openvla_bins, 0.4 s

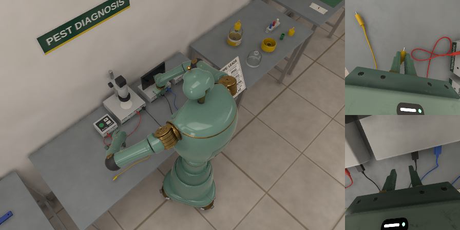R -96 -155 2153, -7 45 89, 73 -58 35, 34. L -374 255 1919, -20 57 80, -33 -81 49, 12. Base. Camera 1854, 0 -52 -85

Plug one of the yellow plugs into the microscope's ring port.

128 128 128 128 128 128 79 153 65 159 129 166 188 0 128 128 128
